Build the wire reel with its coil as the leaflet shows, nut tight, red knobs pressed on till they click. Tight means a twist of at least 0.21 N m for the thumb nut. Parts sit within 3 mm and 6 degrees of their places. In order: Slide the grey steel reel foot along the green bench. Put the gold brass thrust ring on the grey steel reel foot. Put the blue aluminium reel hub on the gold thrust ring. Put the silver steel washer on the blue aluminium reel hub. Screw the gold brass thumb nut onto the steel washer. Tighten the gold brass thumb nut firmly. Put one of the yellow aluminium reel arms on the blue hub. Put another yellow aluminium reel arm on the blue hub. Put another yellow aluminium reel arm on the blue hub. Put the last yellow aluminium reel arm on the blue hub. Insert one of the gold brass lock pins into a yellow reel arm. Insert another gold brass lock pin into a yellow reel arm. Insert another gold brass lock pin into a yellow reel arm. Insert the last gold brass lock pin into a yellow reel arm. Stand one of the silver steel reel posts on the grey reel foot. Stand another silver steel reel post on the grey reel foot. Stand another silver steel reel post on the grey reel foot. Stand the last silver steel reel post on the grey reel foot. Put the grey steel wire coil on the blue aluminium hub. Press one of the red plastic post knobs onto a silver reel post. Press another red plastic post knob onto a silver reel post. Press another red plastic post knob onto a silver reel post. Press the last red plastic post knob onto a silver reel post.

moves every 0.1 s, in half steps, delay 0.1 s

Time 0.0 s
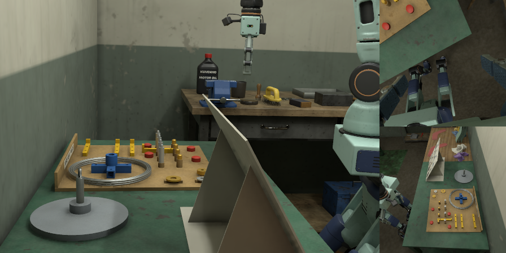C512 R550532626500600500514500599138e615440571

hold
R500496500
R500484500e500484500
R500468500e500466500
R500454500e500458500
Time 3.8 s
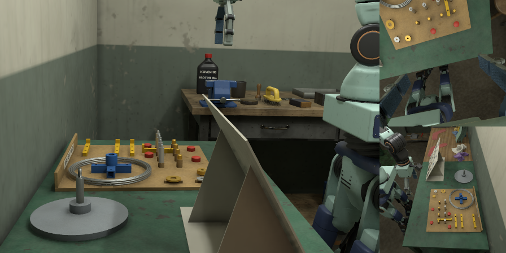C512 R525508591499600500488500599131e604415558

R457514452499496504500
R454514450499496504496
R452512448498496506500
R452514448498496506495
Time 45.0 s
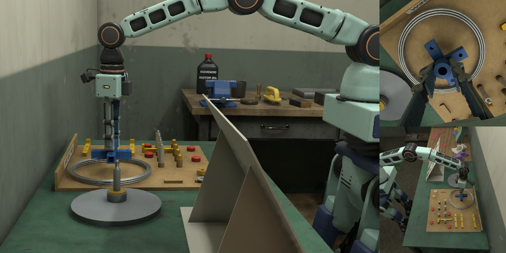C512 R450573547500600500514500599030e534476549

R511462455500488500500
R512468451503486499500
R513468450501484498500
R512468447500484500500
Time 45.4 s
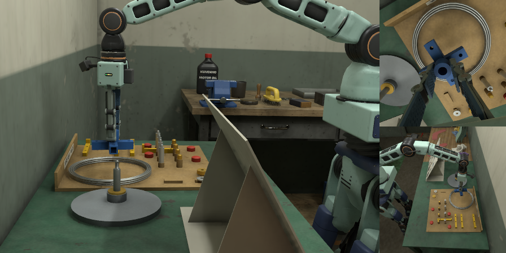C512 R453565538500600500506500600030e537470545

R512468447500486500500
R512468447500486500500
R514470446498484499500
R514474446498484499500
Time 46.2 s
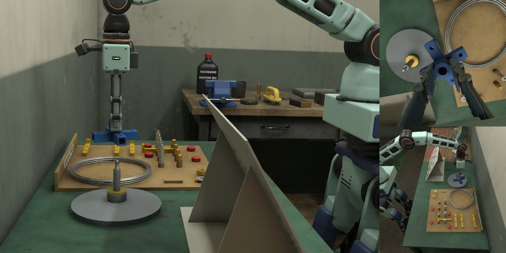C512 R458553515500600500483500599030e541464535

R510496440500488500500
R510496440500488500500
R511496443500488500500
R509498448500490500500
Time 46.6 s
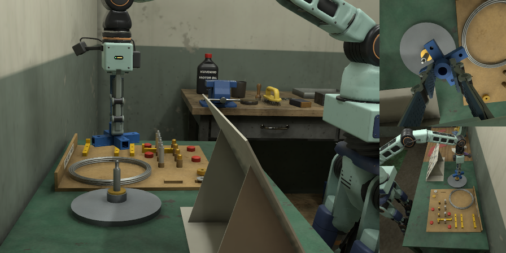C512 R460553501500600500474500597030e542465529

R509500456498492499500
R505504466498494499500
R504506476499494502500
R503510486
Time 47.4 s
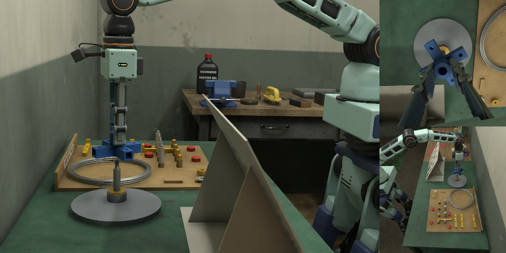C512 R463555490500600500467500594030e543468523

hold
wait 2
R499500502501500498500
R499506502
R500510500
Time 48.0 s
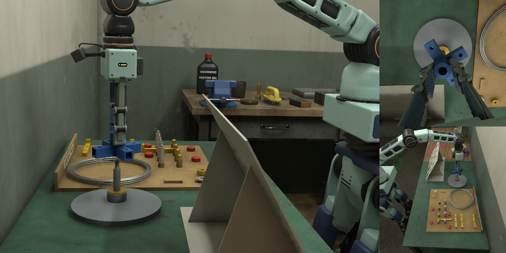C512 R462555490500600500467500594030e542468523

R502510501
R502510501
R500512500
R500512500
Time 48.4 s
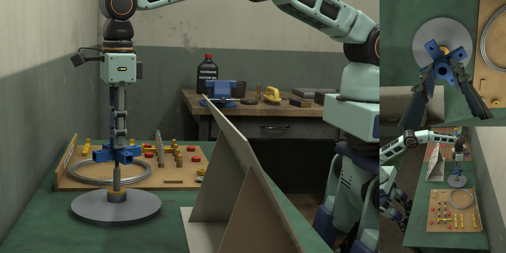C512 R462558490500600500467500594030e542469523

R500510500
R500508500
R500510500
R500510500
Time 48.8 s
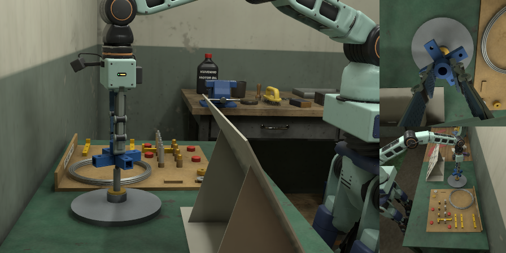C512 R462560490500600500467500594030e542471523

R500508500
R500508500
R500510500
R500512500
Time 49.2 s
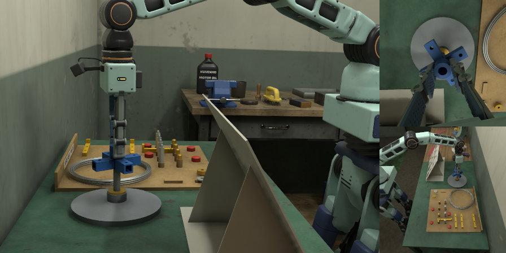C512 R462563490501600500467500594030e541472523

R500510500
R502510501
R502510501
R500510500
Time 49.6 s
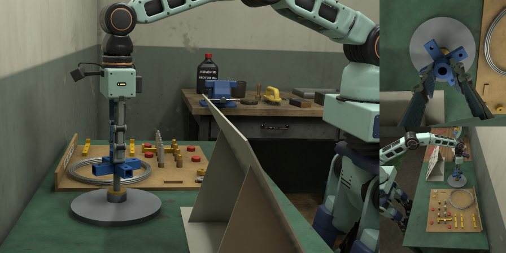C512 R462565490500600500467500594030e541472523

R500510500
R500510500
R500508500
R500508500
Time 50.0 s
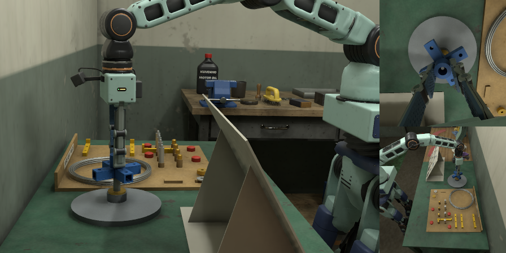C512 R462568490501600500467500594030e540474522

R502510501
R502510501
R500510500
R500510500
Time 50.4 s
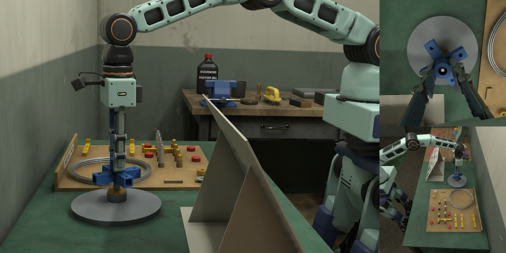C512 R462570490500600500467500594030e540474522

R500512500
R500510500
R500510500
R500508500
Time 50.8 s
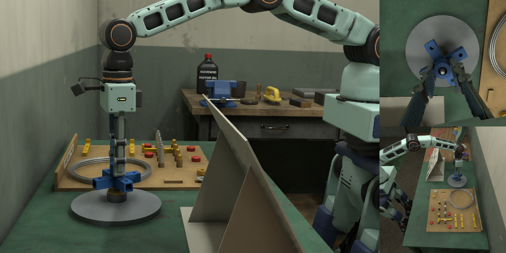C512 R462573490500600500467500594030e540476522

R500508500
R502508501
R502506501
R500504500
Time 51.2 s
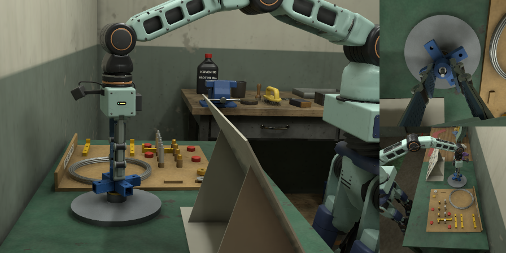C512 R462575490500600500467500594030e539477522

R500502500
R500504500
R500502500
R500504500
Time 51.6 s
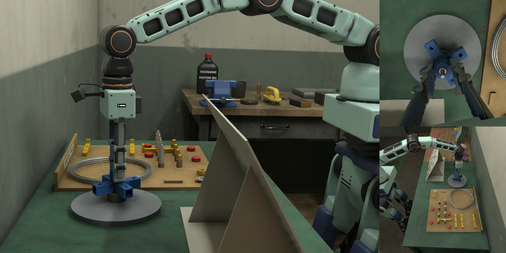C512 R462576490500600500467500594030e539478522

hold
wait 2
R500504500500500500515
R500502500500500500514
hold
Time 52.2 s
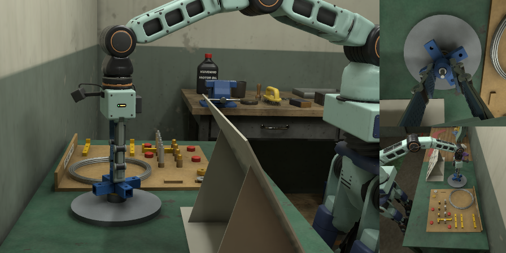C512 R462576490500600500467500594032e539478522

R500498500
hold
hold
hold
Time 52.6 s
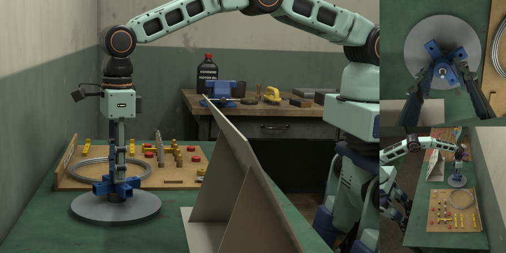C512 R462576490500600500467500594044e539478522

R500492500
R500484500
R500474500
R502466501
R502458501
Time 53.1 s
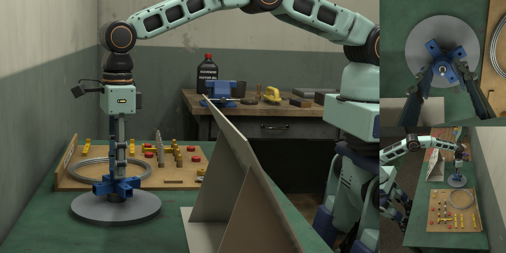C512 R462573490500600500467500594044e540476522

R505456504500502500500
R510460514
R517468525500504500500
R526482536500508500500
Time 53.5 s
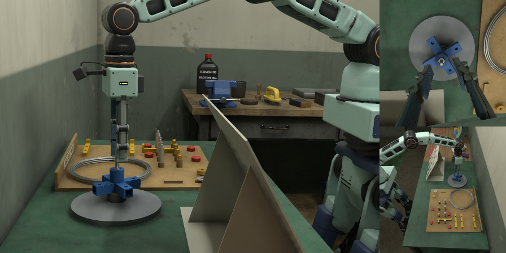C512 R464564491500600500467500595044e542469524

R533494545500508500500
R537500551500508500500
R539502552500510500500
R541504554501510498500
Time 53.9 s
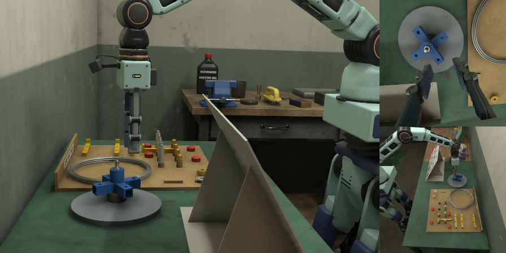C512 R470562501499600500473500596044e547457529

R541504552501510498500
R541504554501510498500
R541504554501508498500
R540506550500508500500
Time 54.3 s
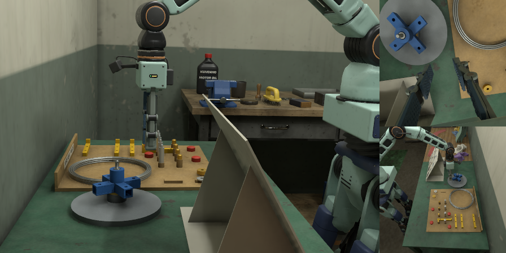C512 R479563512500600500480500598044e552447534

R543510548500508500500
R545514543501506498500
R545522536501506498500
R547530529
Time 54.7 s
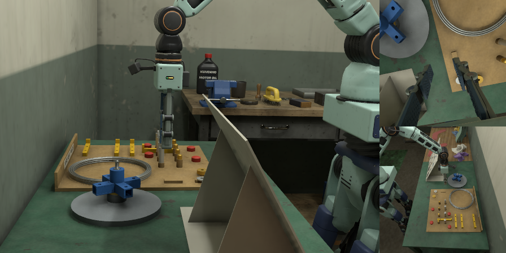C512 R489565523500600500486500599044e557441539

R549534523
R550536521
R550538521
R546536520
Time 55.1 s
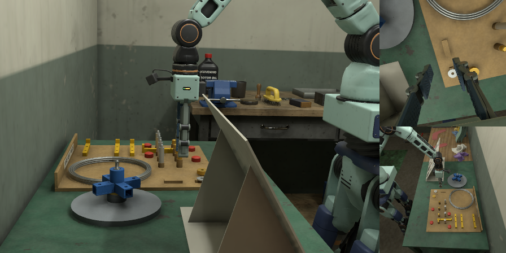C512 R499572528500600500487500599044e559438541

R541532516
R535526514
R530522512
R523516508
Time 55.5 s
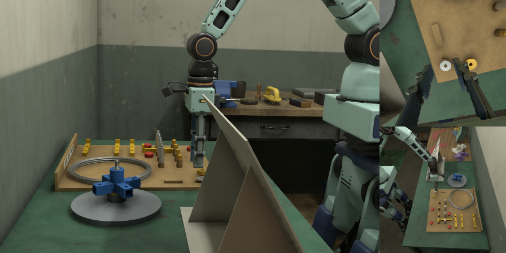C512 R508579532500600500487500599044e559438542

R515512505
R508506503
hold
hold
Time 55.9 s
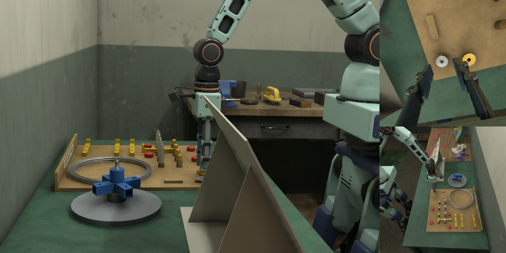C512 R512582534500600500487500599044e559438542

R500502500500500500503
R501506498
R501512498
R501516498500500500493
R500520500
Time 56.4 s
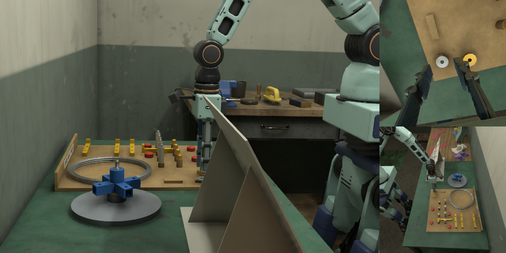C512 R512583533500600500487500599047e558439542

R498522499500500500493
R498520499
R501518498
R501514498
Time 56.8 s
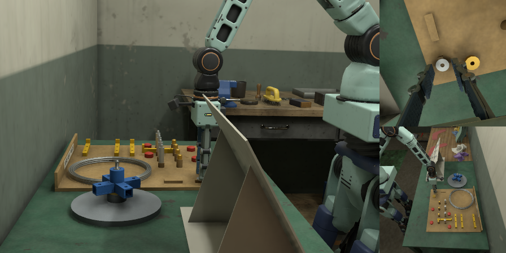C512 R512588533500600500487500599039e556442542

R500508500
R500504500
hold
hold
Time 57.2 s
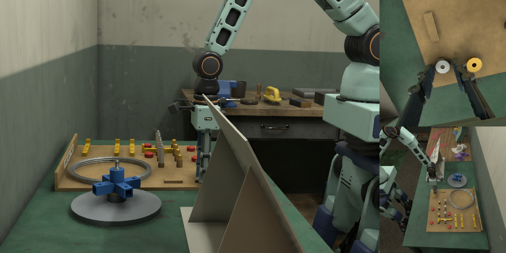C512 R512590533500600500487500599039e554443541

R500500500500500500482
hold
hold
hold
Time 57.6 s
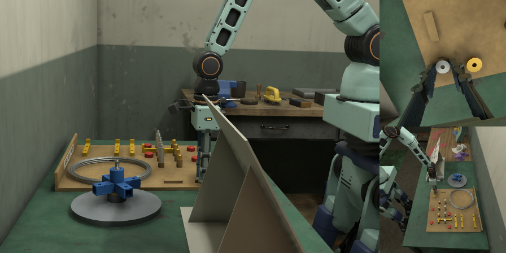C512 R512590533500600500487500599028e554443541

hold
hold
R500500500500500500492
hold
hold
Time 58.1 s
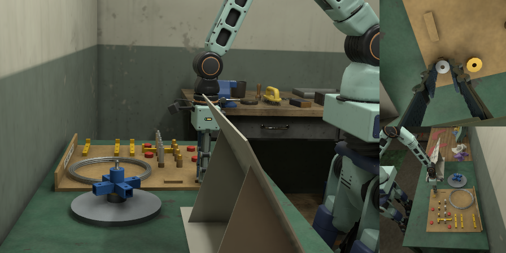C512 R512590533500600500487500599027e554443541

hold
R500494500
R500486500
R500478500
R501472498
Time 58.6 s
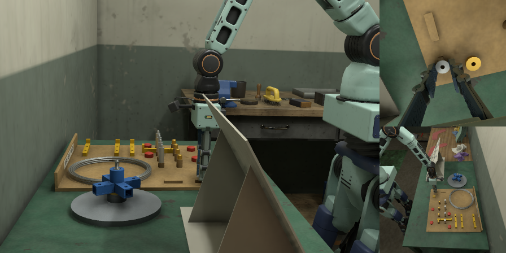C512 R512588533500600500487500599027e555442541

R501464498
R498458499
R491456495
R482456490
